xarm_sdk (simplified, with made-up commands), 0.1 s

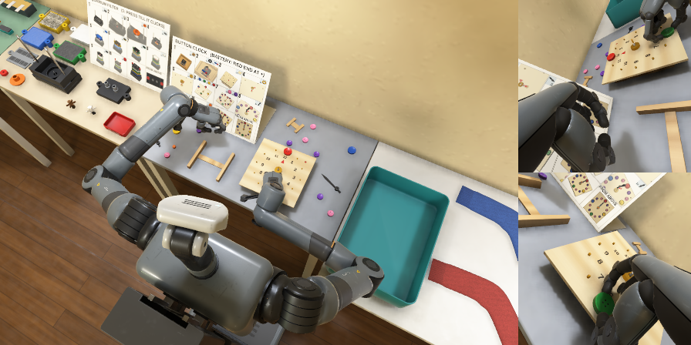R 436 45 42, -1 0 -100, 92 39 0, 15, tips 17 25 107, 26 67 109, 6 45 63, -14 43 56. L 528 330 109, 0 0 -100, -57 82 0, 0, tips 18 -34 108, 25 -58 109, 6 -44 75, -13 -40 67. Base. Camera -41 -221 1283, 38 24 -89, 48 -88 -4
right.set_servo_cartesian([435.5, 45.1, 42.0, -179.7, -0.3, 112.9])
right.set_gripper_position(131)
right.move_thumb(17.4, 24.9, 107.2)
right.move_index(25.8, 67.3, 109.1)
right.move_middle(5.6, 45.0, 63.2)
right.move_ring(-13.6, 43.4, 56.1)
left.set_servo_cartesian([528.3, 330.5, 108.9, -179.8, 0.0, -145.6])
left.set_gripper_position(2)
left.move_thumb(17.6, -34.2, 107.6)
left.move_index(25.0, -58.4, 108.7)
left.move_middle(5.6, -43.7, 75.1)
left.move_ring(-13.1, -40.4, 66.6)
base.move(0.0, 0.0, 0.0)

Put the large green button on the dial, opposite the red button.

right.set_servo_cartesian([435.6, 45.0, 41.3, -179.8, -0.3, 112.8])
right.set_gripper_position(1)
right.move_thumb(18.2, 27.9, 106.0)
right.move_index(25.8, 62.0, 107.4)
right.move_middle(5.6, 45.1, 63.2)
right.move_ring(-13.4, 43.5, 56.1)
left.set_servo_cartesian([528.5, 330.4, 108.9, -179.8, 0.0, -145.6])
left.set_gripper_position(0)
left.move_thumb(17.6, -35.0, 106.9)
left.move_index(24.9, -58.4, 108.7)
left.move_middle(5.6, -43.7, 75.3)
left.move_ring(-13.2, -40.4, 66.3)
base.move(0.1, 0.0, 0.0)
